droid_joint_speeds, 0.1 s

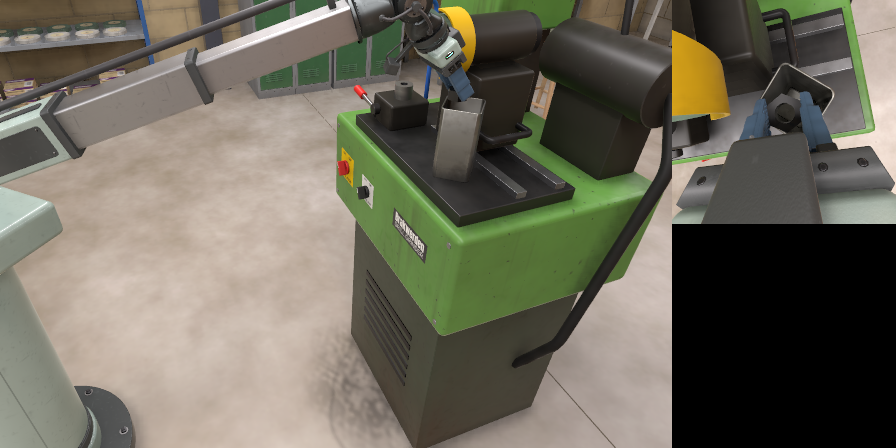R joints -32 108 236 258 7 -72 -11, 945 592 1130, 43 41 -80, 69 -73 0, 36. Camera 1096 -383 1494, -32 74 -59, 92 40 1

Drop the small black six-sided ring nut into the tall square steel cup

[0.02, -0.02, 0.016, 0.016, 0.01, 0.02, -0.03, 1.00]
